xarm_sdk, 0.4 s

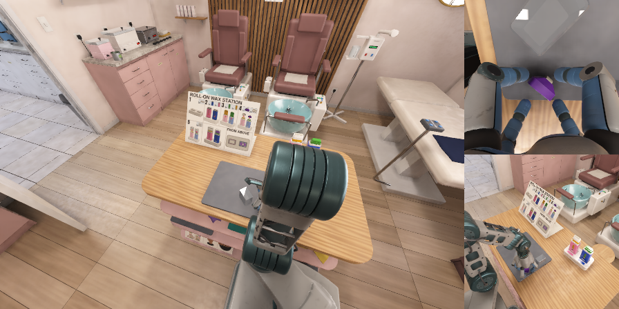R 367 143 898, 0 0 -100, 72 -69 0, 60, tips 0 -39 158, 39 0 157, 0 40 157, -39 0 157. Base. Camera 15 188 1566, 64 21 -74, 31 -95 0
arm.set_servo_cartesian([367.0, 143.3, 898.0, -179.8, 0.0, 46.4])
arm.set_gripper_position(318)
arm.move_thumb(0.0, -39.5, 157.7)
arm.move_index(39.5, 0.0, 157.2)
arm.move_middle(0.0, 39.6, 157.4)
arm.move_ring(-39.1, 0.0, 157.0)
base.move(0.0, 0.0, 0.0)

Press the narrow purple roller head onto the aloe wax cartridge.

arm.set_servo_cartesian([366.4, 143.3, 894.5, -179.9, -0.1, 46.3])
arm.set_gripper_position(304)
arm.move_thumb(0.0, -36.5, 157.7)
arm.move_index(37.0, 0.0, 157.1)
arm.move_middle(0.0, 36.6, 157.4)
arm.move_ring(-36.6, 0.0, 157.0)
base.move(0.1, 0.0, 0.0)
